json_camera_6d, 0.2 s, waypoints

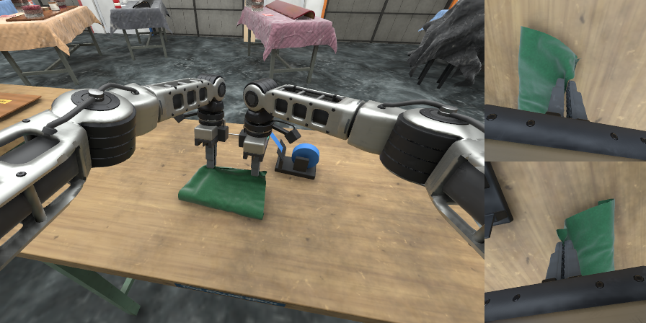R 36 24 563, -2 80 60, -25 58 -78, 2. L -90 4 600, -6 88 46, 24 -44 87, 6. Base. Camera 1324, 0 -73 -68
{"right": {"position": [0.036, 0.024, 0.563], "rotation": [0.968, 0.167, -0.187, -0.250, 0.580, -0.775], "gripper": 0.002}, "left": {"position": [-0.090, 0.004, 0.600], "rotation": [-0.969, -0.163, 0.186, 0.240, -0.438, 0.866], "gripper": 0.006}, "base": [0.000, 0.000, 0.000]}

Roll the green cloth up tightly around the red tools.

{"right": {"position": [0.036, 0.031, 0.570], "rotation": [0.968, 0.168, -0.187, -0.250, 0.581, -0.775], "gripper": 0.000}, "left": {"position": [-0.090, 0.010, 0.608], "rotation": [-0.969, -0.165, 0.185, 0.240, -0.441, 0.865], "gripper": 0.005}, "base": [0.000, 0.000, 0.000]}
